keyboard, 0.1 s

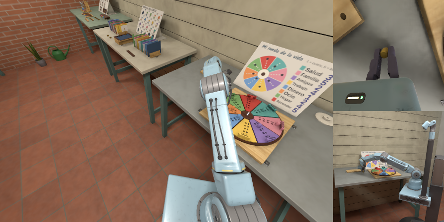R 352 567 719, 41 90 15, 34 0 -94, 15. Base. Camera 1449, 0 76 65, 100 0 0

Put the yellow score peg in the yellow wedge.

> d1 r14 s1 e1 x15
